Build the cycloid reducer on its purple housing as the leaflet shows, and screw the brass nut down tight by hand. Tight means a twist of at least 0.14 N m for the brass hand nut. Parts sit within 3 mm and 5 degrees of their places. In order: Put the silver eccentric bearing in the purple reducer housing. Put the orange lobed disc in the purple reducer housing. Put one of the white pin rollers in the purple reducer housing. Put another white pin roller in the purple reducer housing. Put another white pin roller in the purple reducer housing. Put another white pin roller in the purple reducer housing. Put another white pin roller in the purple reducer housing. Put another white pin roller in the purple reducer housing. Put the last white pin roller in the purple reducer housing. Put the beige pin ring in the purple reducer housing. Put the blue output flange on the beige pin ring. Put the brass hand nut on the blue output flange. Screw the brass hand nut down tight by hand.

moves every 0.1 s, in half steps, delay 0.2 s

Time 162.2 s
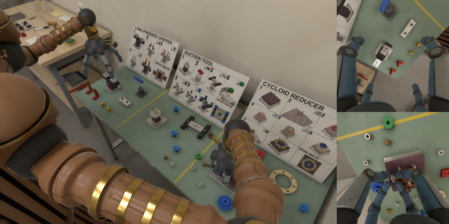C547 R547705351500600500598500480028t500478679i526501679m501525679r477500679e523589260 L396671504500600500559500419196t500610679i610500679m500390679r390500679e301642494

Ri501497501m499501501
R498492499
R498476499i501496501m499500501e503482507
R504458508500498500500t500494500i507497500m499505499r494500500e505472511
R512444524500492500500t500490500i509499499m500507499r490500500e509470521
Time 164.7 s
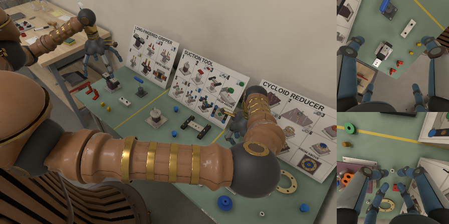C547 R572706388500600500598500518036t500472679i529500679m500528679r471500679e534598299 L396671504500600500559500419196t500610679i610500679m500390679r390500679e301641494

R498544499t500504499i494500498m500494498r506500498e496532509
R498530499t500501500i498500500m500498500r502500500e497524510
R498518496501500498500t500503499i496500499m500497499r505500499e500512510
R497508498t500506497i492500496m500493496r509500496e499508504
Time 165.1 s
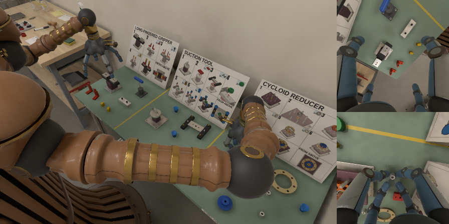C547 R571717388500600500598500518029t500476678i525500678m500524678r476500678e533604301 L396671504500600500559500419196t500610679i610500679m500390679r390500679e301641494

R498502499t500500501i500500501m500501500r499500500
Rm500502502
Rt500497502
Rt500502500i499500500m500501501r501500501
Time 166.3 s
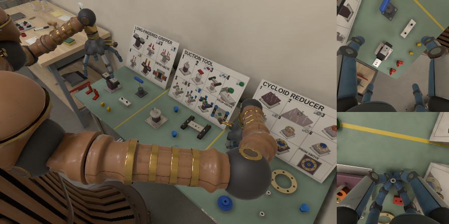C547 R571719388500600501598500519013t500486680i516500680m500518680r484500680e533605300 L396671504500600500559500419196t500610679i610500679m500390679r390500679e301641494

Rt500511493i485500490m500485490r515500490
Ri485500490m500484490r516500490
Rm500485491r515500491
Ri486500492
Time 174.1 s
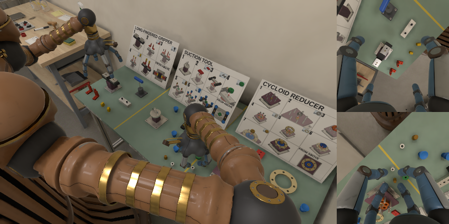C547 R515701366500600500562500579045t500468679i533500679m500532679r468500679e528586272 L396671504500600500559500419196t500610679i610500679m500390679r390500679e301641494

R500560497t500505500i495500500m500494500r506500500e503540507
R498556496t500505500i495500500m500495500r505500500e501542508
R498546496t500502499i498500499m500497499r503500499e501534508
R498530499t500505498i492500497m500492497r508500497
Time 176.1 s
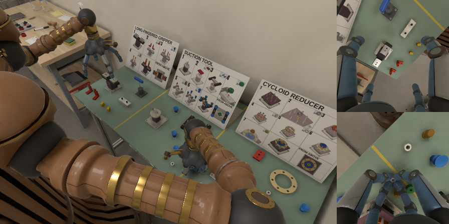C547 R516719365500600501562500579011t500484676i517500676m500515675r486500676e528598274 L396671504500600500559500419196t500610679i610500679m500390679r390500679e301642494

hold
R498490499
R498476499
R501460498
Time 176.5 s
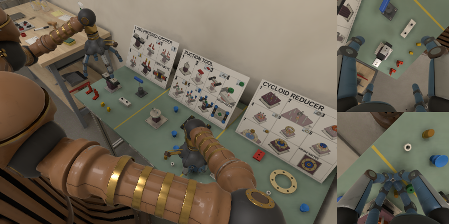C547 R515718365500600501562500579011t500484676i517500676m500515676r486500676e528598274 L396671504500600500559500419196t500610679i610500679m500390679r390500679e301642494

R502446497
R510430497e499446492 Le503498502
R522418494e495436489
R545418493e492438487
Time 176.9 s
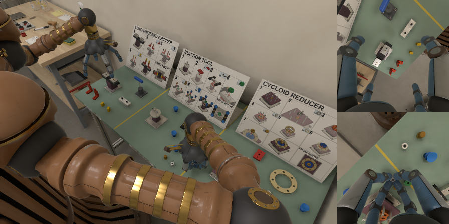C547 R517707365500600501562499579011t500484676i517500676m500515676r486500676e528589272 L396671504500600500559500419196t500610679i610500679m500390679r390500679e301641494

R566428491
R587448489
R598468487
R604486486e500496503
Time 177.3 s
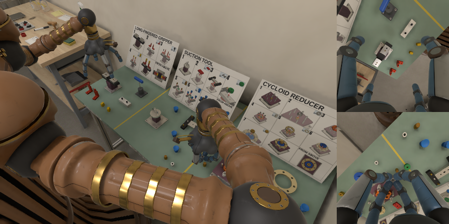C547 R531691364500600501562500579011t500484676i517500676m500515676r486500676e525578268 L396671504500600500559500419196t500610679i610500679m500390679r390500679e301641494

R602498485498498499500
R594504486
R583508488
R569514490e508520516
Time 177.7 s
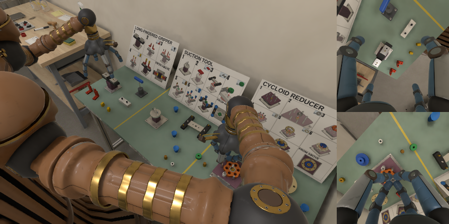C547 R553690361499600500561501579011t500484676i517500676m500515676r486500676e526579268 L396671504500600500559500419196t500610679i610500679m500390679r390500679e301641494

R556518494e509518519
R539524494e509522519
R522528496e507520515
R508522499e505516511
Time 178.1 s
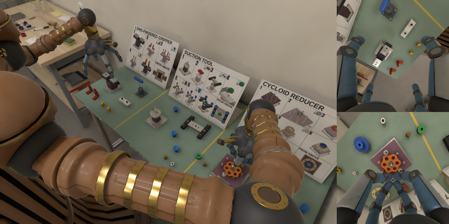C547 R566694359499600500561501579011t500484676i517500676m500515676r486500676e527583271 L396671504500600500559500419196t500610679i610500679m500390679r390500679e301641494

R501514498
hold
R498500499
hold
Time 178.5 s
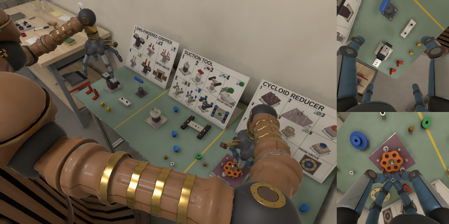C547 R568698359500600500561500579011t500484676i517500676m500515676r486500676e528585272 L396671504500600500559500419196t500610679i610500679m500390679r390500679e301641494

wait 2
R500500497
R500502497t500506498m500491495r508499496
R501502498
R502502497
R500504497
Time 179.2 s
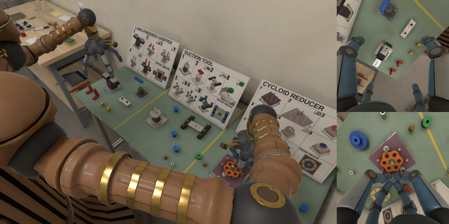C547 R568698359500600500561500579011t500484677i516500676m500514676r486500676e528586272 L396671504500600500559500419196t500610679i610500679m500390679r390500679e301641494

R500508497
R498508499
R498508499
R498510499
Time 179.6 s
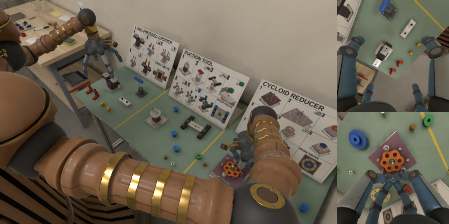C547 R569700359500600500561500579011t500484677i516500676m500514676r486500676e528587272 L396671504500600500559500419196t500610679i610500679m500390679r390500679e301641494

R498510499
R500508500t500506496i492501496r509500495
R500508500
R498508499
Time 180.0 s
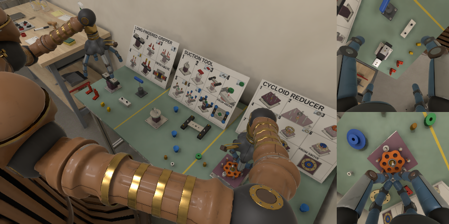C547 R568702359500600500561500579011t500484677i516500676m500514676r486500676e528589273 L396671504500600500559500419196t500610679i610500679m500390679r390500679e301641494

R498508499
R498508499
R498508499
R500508500
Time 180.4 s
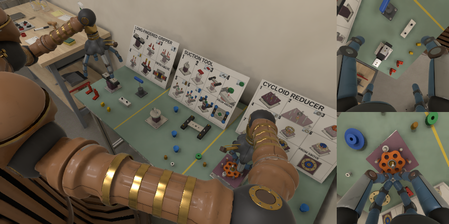C547 R568704359500600500561500579011t500484677i517500676m500514676r486500676e528590273 L396671504500600500559500419196t500610679i610500679m500390679r390500679e301641494

hold
Rt500503499i496500498m500495498r504500498
Rt500501500i499500500m499500500r500500501
Rt500499500i501500500m500501500r499500500
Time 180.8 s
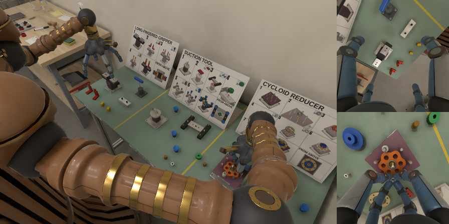C547 R568706359500600500561500579011t500484677i517500676m500514676r486500676e528591273 L396671504500600500559500419196t500610679i610500679m500390679r390500679e301641494

Rt500498500i502500500m500502500r498500500
Rr499500499
hold
R498498499
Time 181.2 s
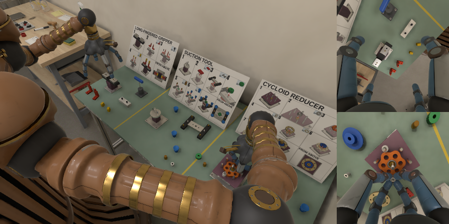C547 R569706359500600500561500579014t500482677i519499676m500516676r484500677e528591273 L396671504500600500559500419196t500610679i610500679m500390679r390500679e301641494

R498496499
hold
R497496498i499500499
Rt500500499
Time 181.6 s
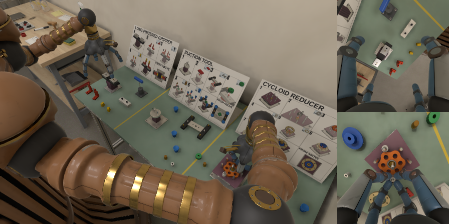C547 R569705359500600500561500579016t500481677i519499676m500517676r484500676e528591273 L396671504500600500559500419196t500610679i610500679m500390679r390500679e301642494

Ri498500500
Rt500498501i501501502m500503501r496500501
Rt500497502i503501502m500504502r495500502
Rt500495502i506501502m500507502r493500502
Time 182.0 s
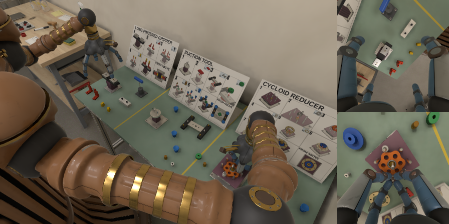C547 R568705359500600500561500579016t500481676i518499676m500517676r484500676e528591273 L396671504500600500559500419196t500610679i610500679m500390679r390500679e301641494

Rt500496501r494500502
Ri504500501
Ri504500501
Ri503500501
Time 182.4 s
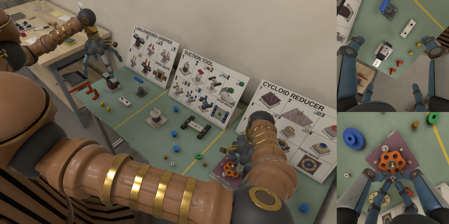C547 R568705359500600500561500579027t500476679i522500678m500523678r477500678e528591273 L396671504500600500559500419196t500610679i610500679m500390679r390500679e301641494

hold
Ri502501501
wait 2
R498482499e502488504
R494462498t500497500i505501501m500503500r497500500e500474500
R474448491500496500500t500491500i509501500m500509500r492500500e495464489
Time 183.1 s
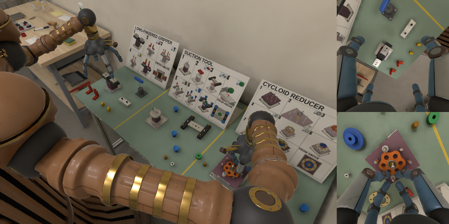C547 R568704359500600500561500579029t500476679i525500679m500524678r476500679e528589273 L396671504500600500559500419196t500610679i610500679m500390679r390500679e301641494

R450446484500492500500t500492500i507500500r492500500e489460475
R425458478500488500500e483464463
R408472473500484500500e481470464
R399488472499484502500e481478464
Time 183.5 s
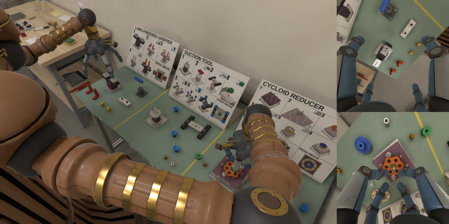C547 R558693356501600500556500583045t500468679i533500679m500532678r468500679e525580266 L396671504500600500559500419196t500610679i610500679m500390679r390500679e301641494

R398496471499484502500e481486464
R398504471499484502500e484492471
R402512471500484503500e486498478
R420522477500486503500
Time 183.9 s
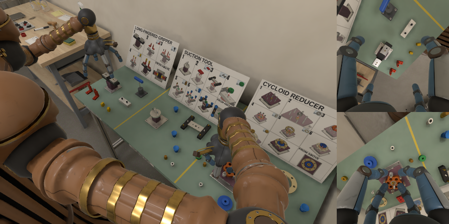C547 R536692350501600500545500589046t500467679i533500679m500533678r467500679e520576258 L396671504500600500559500419196t500610679i610500679m500390679r390500679e301641494

R441530482499490502500
R465530490499494502500
R486526495
R497514498
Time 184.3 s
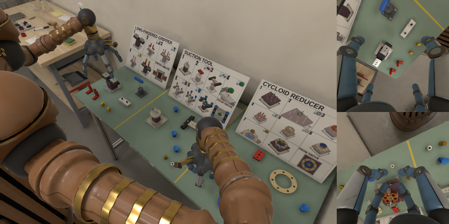C547 R523698346501600499538500592046t500467679i533500679m500533678r467500679e519579255 L396671504500600500559500419196t500610679i610500679m500390679r390500679e301641494

R498504499
hold
hold
R500516497t500502500i496500499m500498500r503500500
R500534497t500505500i494500499m500493500r505500500
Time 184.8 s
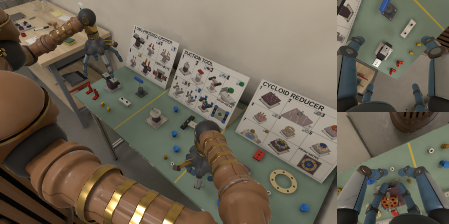C547 R523700346500600499538501593046t500467679i533500679m500533678r467500679e519580255 L396671504500600500559500419196t500610679i610500679m500390679r390500679e301641494

R498550496502500501500i494500500m500496500r505500500e505536506
R499560494t500505500i496500500m500496500r505500500e505542506
R499556494t500504500i496500500m500496500r505500500e504542505
R498544496t500504500i496500500m500496500e504532508
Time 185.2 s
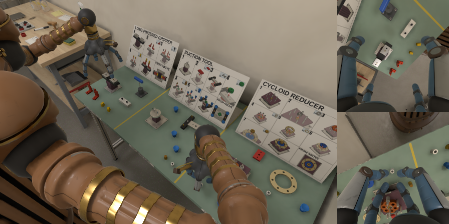C547 R523709346499600500538501593037t500472679i528500679m500528679r472500679e520588256 L396671504500600500559500419196t500610679i610500679m500390679r390500679e301641494

R497530498t500502499i495500498m500496498r504500498
R498520499t500501500i499500500m500498500r501500500
Rt500502499i497500498m500497499r504500498
R498500499t500506498i492500497m500492497r509500497
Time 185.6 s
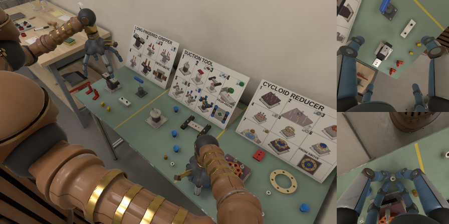C547 R523718346499600500538500593028t500476678i523500678m500524678r477500678e521594257 L396671504500600500559500419196t500610679i610500679m500390679r390500679e301641494

Rt500501501i500500501m500500501r501500501
Rt500502501i499500502m500498502r501500502
Rt500502501i500500502r501500502
Rt500504500i496500500m500496500r504500500
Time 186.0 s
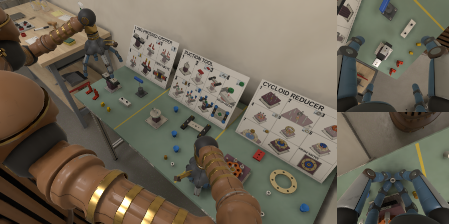C547 R523719346500600500538500593022t500479678i520500677m500521677r481500678e521594257 L396671504500600500559500419196t500610679i610500679m500390679r390500679e301641494

Rt500504500i495500500m500494500r505500500
Rt500504500i495500500r505500500
Rt500504500i495500500m500495500r505500500
Rt500501499i497500498m500497498r503500498
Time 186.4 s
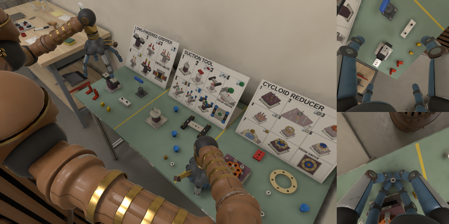C547 R523719346500600500538500593015t500483679i517500679m500517679r484500679e521594257 L396671504500600500559500419196t500610679i610500679m500390679r390500679e301641494

Rt500504497i492500495m500491495r509500495
Rt500508494i487500491m500486491r514500491
Rt500510494i485500491m500485491r515500491
Rt500509495
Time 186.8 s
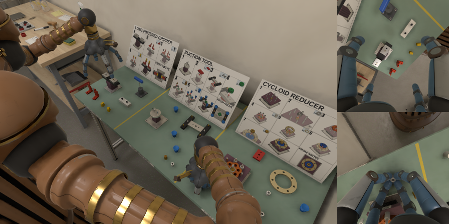C547 R523719346500600500538500593012t500484678i516500679m500516679r485500679e521594257 L396671504500600500559500419196t500610679i610500679m500390679r390500679e301641494

Ri486501493
hold
Rm499487493
hold
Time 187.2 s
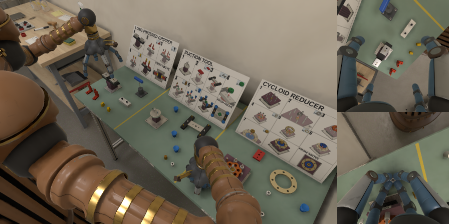C547 R523719346500600500538500593011t500485678i516499678m501515678r486500678e521594257 L396671504500600500559500419196t500610679i610500679m500390679r390500679e301641494

R498488499
R500476497
R501460498
R501444498500502500500
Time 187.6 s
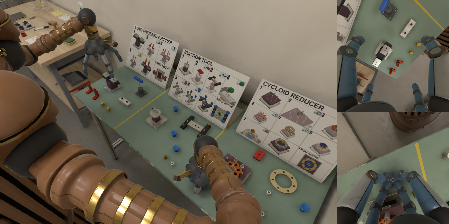C547 R523717346500600500538500593011t500485678i516500678m501515678r486500678e520592256 L396671504500600500559500419196t500610679i610500679m500390679r390500679e301641494

R510428500500508500500e496446495
R526418502500514500500
R550424502500526500500
R573440501500536500500
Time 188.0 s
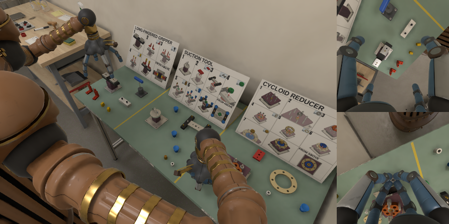C547 R525704346500600500542500591011t500485678i516500678m501515678r486500678e519581254 L396671504500600500559500419196t500610679i610500679m500390679r390500679e301641494

R586468500502538501500e503490507
R586490500500534500500e509504514
R576502501500530500500t500508496i486502492m498486492r514498492e514514522
R564506500500524500500
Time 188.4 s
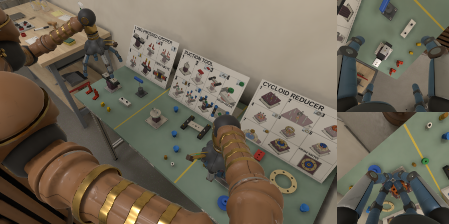C547 R541693346500600500564500577011t500485678i515500678m501515678r486500678e519578255 L396671504500600500559500419196t500610679i610500679m500390679r390500679e301641494

R547512500500518497500
R533514499500514497500
R517516497
R506512499501502498500
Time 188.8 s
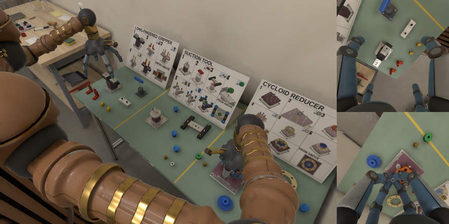C547 R554695346500600500576500565011t500485678i515500678m500515678r486499678e521581258 L396671504500600500559500419196t500610679i610500679m500390679r390500679e301641494

R500506500
hold
hold
hold
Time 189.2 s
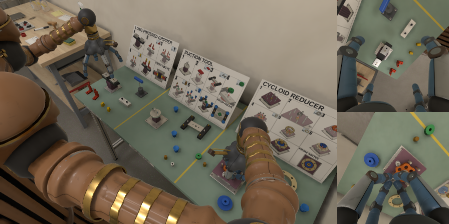C547 R556698346500600500577500563011t500485678i515500678m500515678r486499678e521583258 L396671504500600500559500419196t500610679i610500679m500390679r390500679e301641494

hold
R498502499
R498506499500498500500
R497508500
R497508500
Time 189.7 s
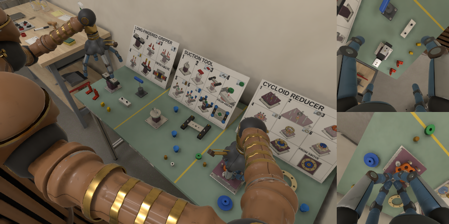C547 R556698346500600500577500564011t500485678i515500678m500515678r486499678e521583258 L396671504500600500559500419196t500610679i610500679m500390679r390500679e301642494

R498508499
R498508499
R498508499i486501492m499487493r514500492
R498508499
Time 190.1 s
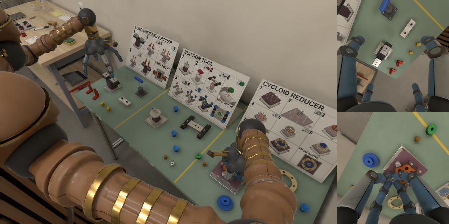C547 R556701347500600500577500564011t500485678i515500678m500515678r486499678e522585258 L396671504500600500559500419196t500610679i610500679m500390679r390500679e301642494

R498508499e504502508
R498508499
R497508498
R497508498
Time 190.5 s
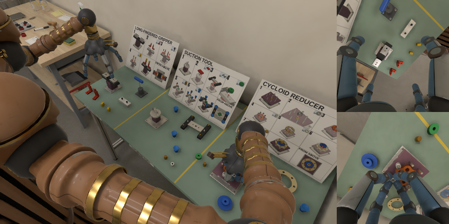C547 R556703347500600500577500564011t500485678i515500678m500515678r486500678e522586259 L396671504500600500559500419196t500610679i610500679m500390679r390500679e301642494

R498510499
R498510499
R498506499
R498502499
